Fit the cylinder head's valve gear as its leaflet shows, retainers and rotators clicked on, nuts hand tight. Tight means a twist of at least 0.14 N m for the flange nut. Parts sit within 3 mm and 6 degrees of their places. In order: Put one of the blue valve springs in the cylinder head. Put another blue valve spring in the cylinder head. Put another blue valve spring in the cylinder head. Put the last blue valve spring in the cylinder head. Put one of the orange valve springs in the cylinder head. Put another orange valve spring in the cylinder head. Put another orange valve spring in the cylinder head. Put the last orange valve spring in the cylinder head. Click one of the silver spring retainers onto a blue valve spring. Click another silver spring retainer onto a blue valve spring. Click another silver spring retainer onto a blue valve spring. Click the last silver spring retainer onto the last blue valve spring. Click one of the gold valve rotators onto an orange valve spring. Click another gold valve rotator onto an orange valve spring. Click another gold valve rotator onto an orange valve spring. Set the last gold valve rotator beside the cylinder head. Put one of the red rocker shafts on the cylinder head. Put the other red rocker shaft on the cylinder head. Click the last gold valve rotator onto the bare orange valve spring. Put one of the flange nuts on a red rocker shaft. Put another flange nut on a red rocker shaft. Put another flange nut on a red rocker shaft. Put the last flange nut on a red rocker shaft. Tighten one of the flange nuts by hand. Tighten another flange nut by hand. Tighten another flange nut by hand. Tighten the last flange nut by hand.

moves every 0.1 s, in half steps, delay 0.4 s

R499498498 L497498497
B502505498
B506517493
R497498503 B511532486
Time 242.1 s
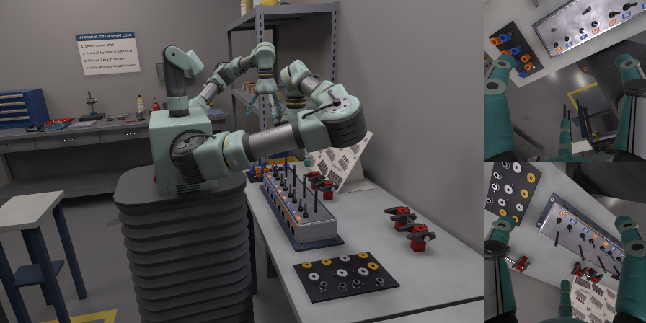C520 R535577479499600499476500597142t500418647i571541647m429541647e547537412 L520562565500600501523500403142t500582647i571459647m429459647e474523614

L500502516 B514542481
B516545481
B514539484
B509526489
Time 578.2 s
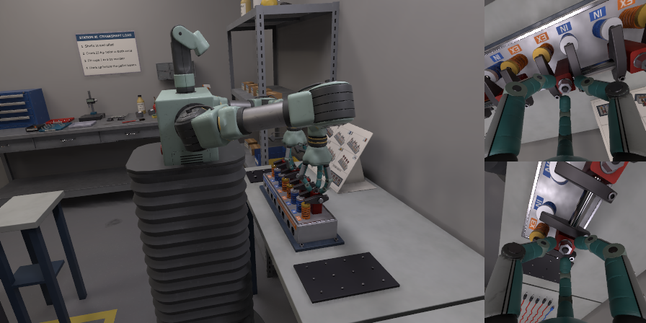C520 R554610486499600501599500515031t500477646i520512647m480512647e543528420 L545611541500600499460501592030t500523646i520488646m480488646e523562607

R497498503500484500500
R497498503500472500500t500503500i496498500m504498500 Lt500497500i497502500m503502500
R497498503500472500500t500504500m504497500 Lt500496500i496502500
Rt500504500i495497500m505497500 Lt500496500i496502500m504502500
Rt500504501i495497500m505497500 Lt500496500i496502500m504502500
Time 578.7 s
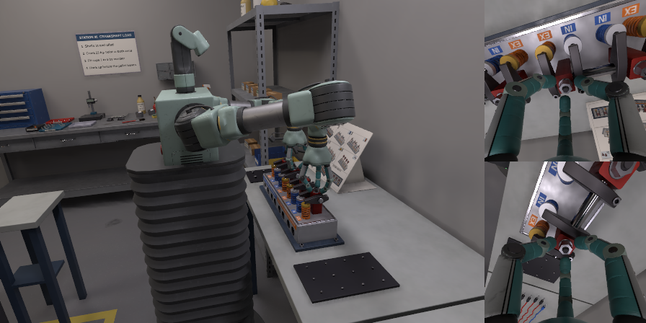C520 R554610486499600501598501519031t500477646i520512647m480512647e543528420 L544611541500600499458500591030t500523646i520488646m480488646e523562607

Rt500504501i495497500m505497500 Lt500496500i496502500m504502500
Rt500505500i495497500m505497500 Lt500496500i496503500m504503500
Rt500506500i497498500m505497500 Lt500496500i496503500m504503500
Rt500502499i498499499m502499499 Lt500501500i496503500m504503500
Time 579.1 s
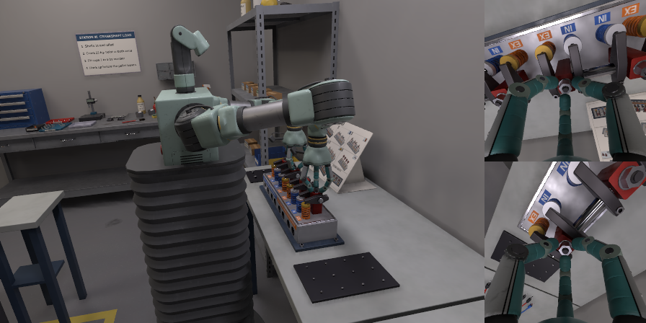C520 R554610486499600501595501531020t500482647i515509647m485509647e543528420 L544611541500600499459500591021t500518646i516490646m484490646e523562607

Rt500511494i486492491m514492491 Lt500496498i494503497m505503497
Rt500520488i474485481m526485481 Lt500485492i482511488m518510488
Rt500527483i467481472m533481472 L497498503t500476486i472516477m528516478
Rt500526483 Lt500474484i469518474m530517475
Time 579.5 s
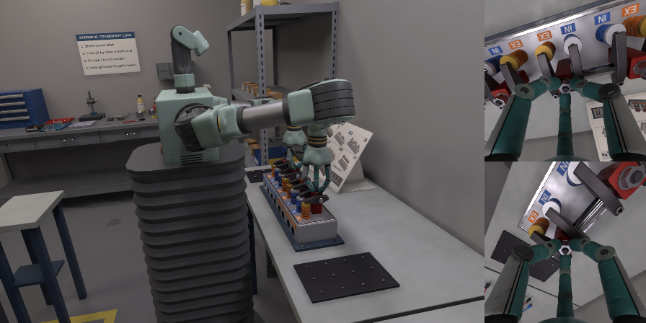C520 R554610486499600501595501531014t500485648i513508648m487508648e543528420 L544611541500600499459500591014t500516647i513492647m487493647e523562607

Rm532482473
Lm529518475
Rt500525484 Lt500476485
hold
hold
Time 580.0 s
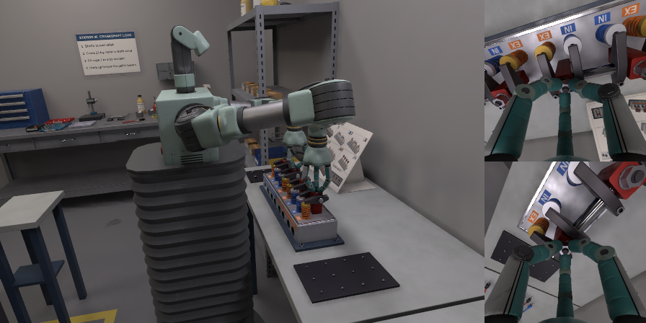C520 R554610486499600501595501531010t500487646i511507646m489506646e543528420 L544611541500600499459500591010t500513645i512493646m489493646e523562607

hold
R497496500499538498500 L497496500502532499500
R497496500500574500500 L497496500502566499500
R497496500500602500500 L497494500500590500500
R498496501500608500500 L498494501500596500500t500481489i476516481m525514482
R498496501500610500500 L498494501500596500500t500483491i479514485m522512485
R498496501500610500500 L498494501500596500500
R497496500500608500500 L498496501500596500500t500480489i475516481m525514481
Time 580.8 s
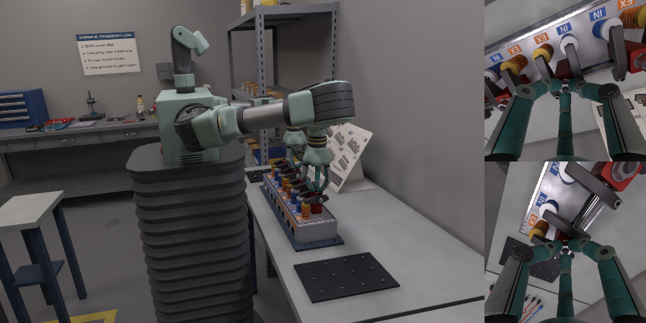C520 R554610486499600501600501504010t500487646i512506646m489507646e543530419 L544611541500600500482500598010t500514645i511493646m489494646e523559607

R497496500500608500500 L498496501500596500500t500478487i473518478m528516478
R497496500500608500500 L498496501500596500500t500480489i476516481m525514482
R498496501500610500500 L498496501500596500500t500478487i473518478m528515478
R497494500500610500500i466484473m530481474e501512502 L498496501500598500500t500476485i471519475m531517475
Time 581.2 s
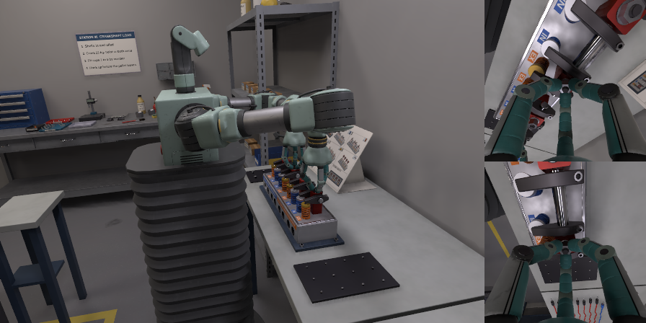C520 R554610486500600501580501441010t500487646i512506646m490507646e544534419 L544611541499600500540500592011t500514646i511493646m489494646e523554608

R497494500499610498500 L497496500500598500500
R497496500499608498500 L497496500500596500500i470520474
R497496500500608500500 L497496500500596500500
R497496500500608500500 L497496500500596500500t500478487i473518478m528516478
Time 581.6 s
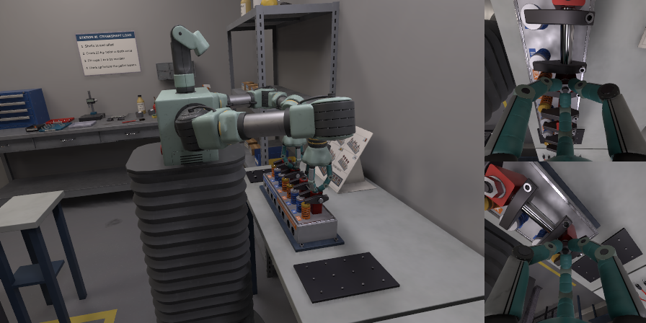C520 R554611486500600501526501403010t500487646i512506646m490507646e544537418 L545611541499600501585500553010t500513646i511493646m489494646e524548608

R497496500500608500500 L497496500500596500500t500477486i472519476m529516477
R497496500500610500500 L497496500500596500500t500478487i473518478m528515478
R497496500500610500500 L497496500500596500500t500482490i477516483m524513483
R497496500500608500500 L498496501500598500500t500483491i479515484m522512485
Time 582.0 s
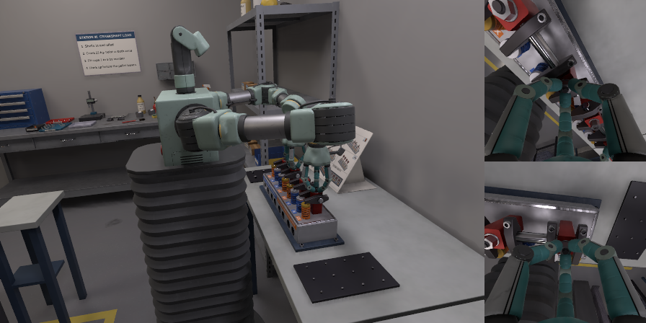C520 R554611486501600500460501408010t500487646i512507646m489507646e544541417 L545611541499600501600501495010t500513646i511493646m489494646e524544607

R497496500500608500500 L498496501500598500500
R497496500500608500500 L500496500500596500500m523512484
R497496500500608500500 L499496498500594500500t500480488i476517481m526514481
R497496500500598500500 L499496498500590500500t500478487i473519478m528515478
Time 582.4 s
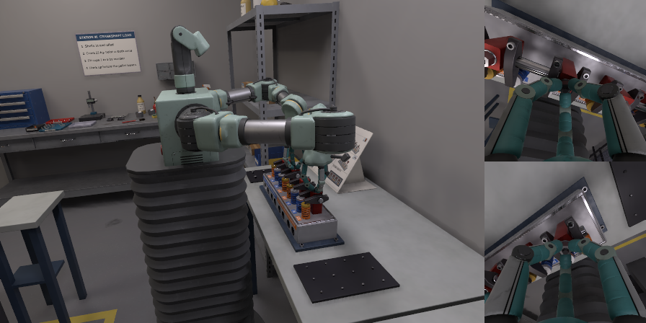C520 R554611486501600500411501454010t500487646i512507646m489507646e544545417 L545611541500600501580501440011t500514646i511493646m489494646e524539607

R497496500500588500500 L497496500499584498500t500476484i471520474m531516474
R497496500500574500500 L497496500500574500500
R496496498500564500500i466485473m529479473 L497496500500562500500i473521475
R496496498500552500500 L497496500500552500500t500476485i474522476m533514475
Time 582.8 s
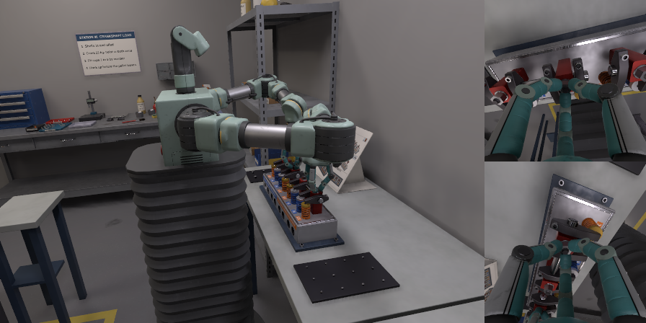C520 R554611486500600499402501519010t500487646i512506646m489507646e544550416 L545611541500600501532501405011t500514646i511493646m488494646e524535606

R496496498500542500500i464488473m527476474 L497496500500542500500
R494496500500526500500 L497496500500528500500i477524476m535511474
R494496500500514500500
Rt501525484i463490473m525474474
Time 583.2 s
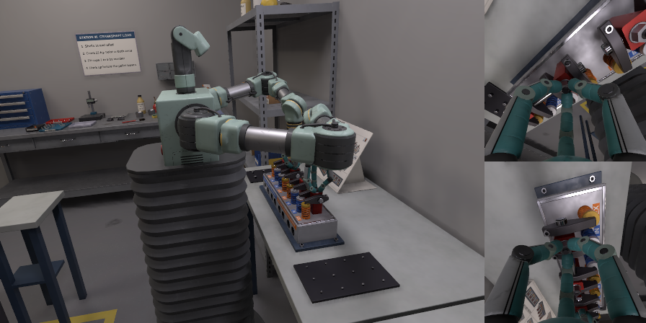C520 R554611486500600499420500560011t500487646i514504646m492510646e544553416 L545611541501600501489501401011t500513645i508491645m486496646e523533605

L496496501t499476485i478526477m536510474
hold
Rt501519489i470489480m523481481 Lt499481489i480519482m528511481
R494494500t500507497i489497495m507492495 Lt500493497i494507496m511503496
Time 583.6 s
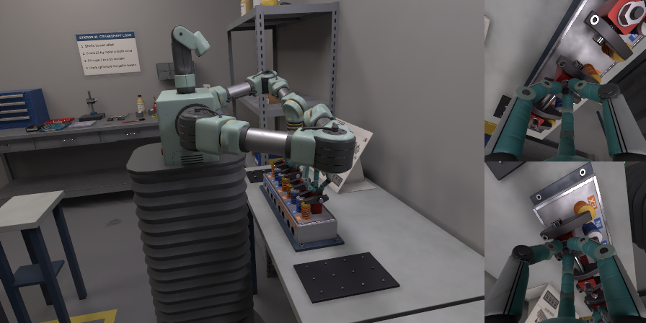C520 R554611486500600499430500572011t500487646i514503646m492510646e544554416 L545611541500600501474501404011t500513645i507491645m486497646e523532605

R496490498t500499500i501500500m499500500 L496490501t500501500i501500500m499500500
R496472498t500498500i501501500m498501500 L494472500t500502500i502499500m499499500
R495450497t500497500i502502500m498501500 L493452501t500503499i503499499m498498499
R493416488t500497499i503502499m497501499 L489424515t500503499i503499499m497498499
R487394475t500493500i506505500m492502500 L483410535t500506500i508498501m495495500
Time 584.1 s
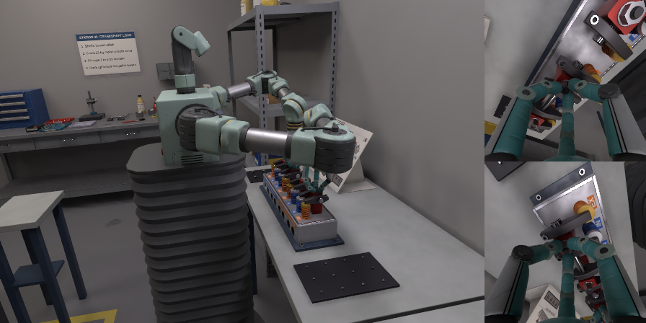C520 R554611486500600499431500572013t500486646i515504647m491511646e544554416 L545611541501600501474501404012t500514646i508490645m485497647e523532605

R483384454i504506500m492501500 L476416567t500505501i509499502m496494501
R478392443m493500501 L467432591m498495501
R478414443t500498500 L461444606t500502501i504500501
R481438456 L461446609i502500500m500498500
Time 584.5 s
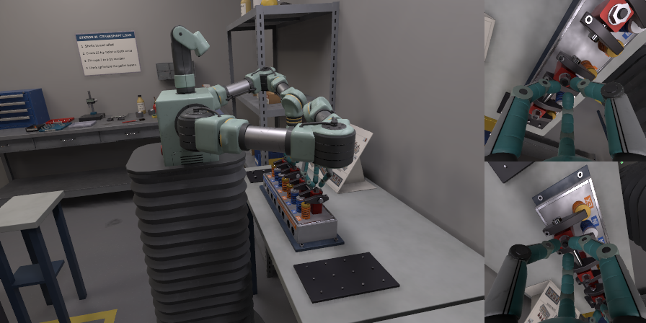C520 R553601484500600500431500572019t500482646i517505646m488512646e543546415 L544602542501600501473501404019t500518645i511489645m482495646e520524608

R488466476i500501500 L462448610
R495484491 L465454605i501500500
L468464587
L477472563
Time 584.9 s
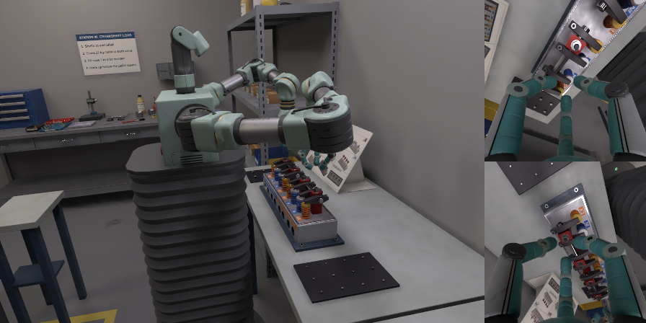C520 R550583475500600500431500572030t500477646i520511646m480512647e537536406 L538590558501600500473501404029t500523646i519488647m480490647e506518623

L486482536
hold
hold
hold
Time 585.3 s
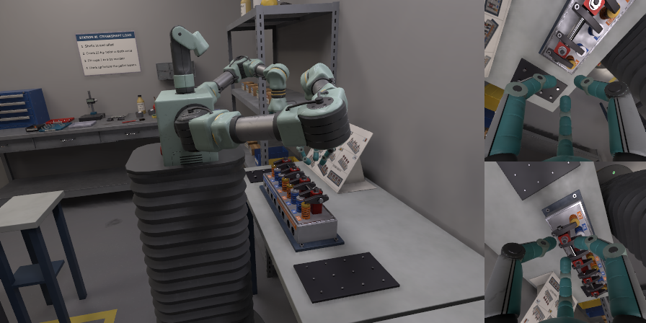C520 R549580473500600499431500572031t500477646i520512646m480512647e536535405 L532582575501600500473500404030t500523647i520488646m480488646e492516634

hold
hold
hold
hold
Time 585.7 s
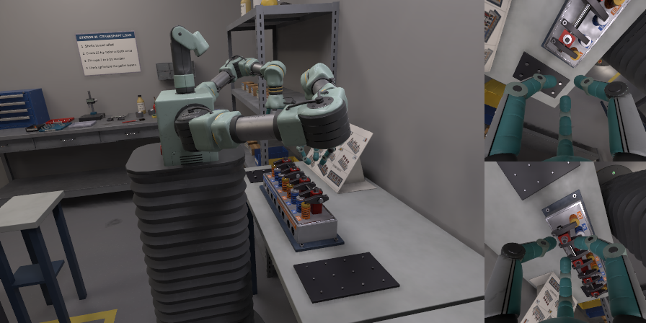C520 R549580473500600499431500572031t500477646i520512646m480512647e536535405 L531581579501600500473501404030t500523647i520488646m480488646e490516635

hold
hold
hold
hold
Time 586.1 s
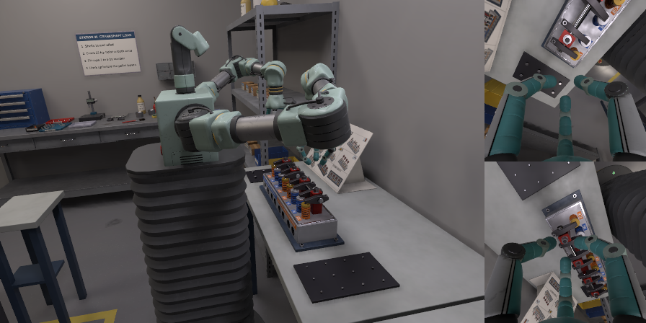C520 R549580473500600499431500572031t500477646i520512646m480512647e536535405 L531581579501600501473501404030t500523647i520488646m480488646e490516635

hold
hold
hold
hold
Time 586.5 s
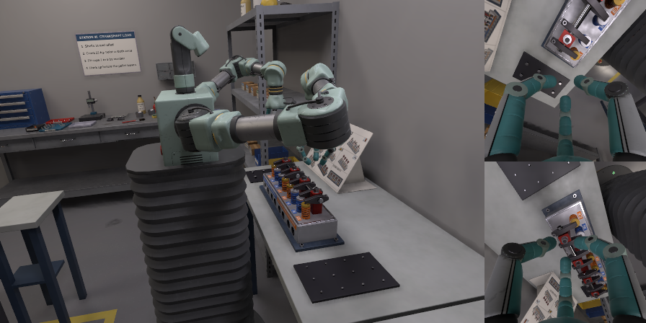C520 R549580473500600499431500572031t500477646i520512646m480512647e536535405 L531581579501600501473501404030t500523647i520488646m480488646e490516635

done
